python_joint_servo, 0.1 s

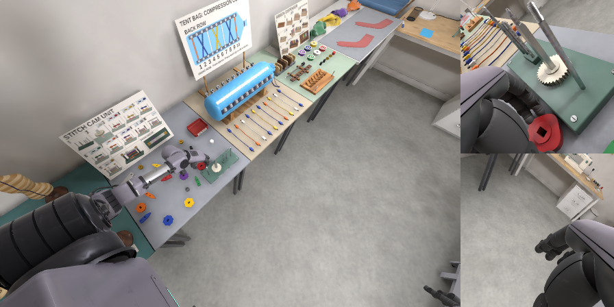R joints -8 59 125 41 -69 32, 455 -425 311, 0 0 -100, 100 0 0, 96, tips 15 -12 123, 26 105 124, 5 106 125, -16 106 122, -40 102 103. L joints -16 32 89 49 -39 -27, 368 441 15, -1 0 -100, -96 29 0, 43, tips 15 -17 124, 23 -76 125, 5 -74 125, -12 -41 58, -27 -38 53. Torso joints 785. Base. Head 45 62. Camera 205 46 899, 33 33 -88, 71 -71 0
right.servo_j([-0.137, 1.021, 2.180, 0.708, -1.196, 0.552])
right.gripper.move(0.096)
right.move_thumb(0.015, -0.012, 0.123)
right.move_index(0.026, 0.105, 0.124)
right.move_middle(0.005, 0.106, 0.125)
right.move_ring(-0.016, 0.106, 0.122)
right.move_little(-0.040, 0.102, 0.103)
left.servo_j([-0.277, 0.565, 1.557, 0.855, -0.684, -0.468])
left.gripper.move(0.043)
left.move_thumb(0.015, -0.017, 0.124)
left.move_index(0.023, -0.076, 0.125)
left.move_middle(0.005, -0.074, 0.125)
left.move_ring(-0.012, -0.041, 0.058)
left.move_little(-0.027, -0.038, 0.053)
torso.move(0.785)
base.move(0.000, 0.000, 0.000)
head.move(0.786, 1.083)

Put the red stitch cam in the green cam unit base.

right.servo_j([-0.138, 1.023, 2.181, 0.708, -1.195, 0.553])
left.servo_j([-0.280, 0.565, 1.565, 0.849, -0.688, -0.460])
left.gripper.move(0.028)
left.move_thumb(0.016, -0.028, 0.122)
left.move_index(0.022, -0.069, 0.125)
left.move_middle(0.005, -0.069, 0.124)
left.move_ring(-0.012, -0.042, 0.056)
left.move_little(-0.027, -0.039, 0.051)
head.move(0.788, 1.080)
